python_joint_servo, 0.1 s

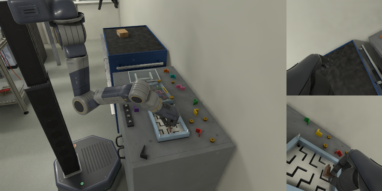R joints 88 17 -33 99 32 -77 -29, 371 -518 58, 8 -1 -100, 93 -35 8, 0, tips 15 39 124, 17 54 125, 6 45 63, -10 43 56, -22 42 51. L joints 79 94 -46 114 90 -98 34, 398 310 383, 0 0 -100, -100 0 0, 96, tips 15 12 123, 21 -106 124, 4 -106 125, -13 -107 122, -28 -104 102. Torso joints 690. Base. Camera 17 -979 643, 36 72 -60, 90 -44 0
right.servo_j([1.529, 0.304, -0.583, 1.727, 0.550, -1.350, -0.498])
right.gripper.move(0.000)
right.move_thumb(0.015, 0.039, 0.124)
right.move_index(0.017, 0.054, 0.125)
right.move_middle(0.006, 0.045, 0.063)
right.move_ring(-0.010, 0.043, 0.056)
right.move_little(-0.022, 0.042, 0.051)
left.servo_j([1.386, 1.633, -0.808, 1.984, 1.566, -1.714, 0.594])
left.gripper.move(0.096)
left.move_thumb(0.015, 0.012, 0.123)
left.move_index(0.021, -0.106, 0.124)
left.move_middle(0.004, -0.106, 0.125)
left.move_ring(-0.013, -0.107, 0.122)
left.move_little(-0.028, -0.104, 0.102)
torso.move(0.690)
base.move(0.000, 0.000, 0.000)

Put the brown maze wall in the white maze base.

right.servo_j([1.529, 0.289, -0.579, 1.702, 0.556, -1.323, -0.516])
right.gripper.move(0.001)
right.move_thumb(0.018, 0.056, 0.117)
right.move_index(0.019, 0.037, 0.118)
right.move_ring(-0.011, 0.042, 0.056)
right.move_little(-0.021, 0.041, 0.052)
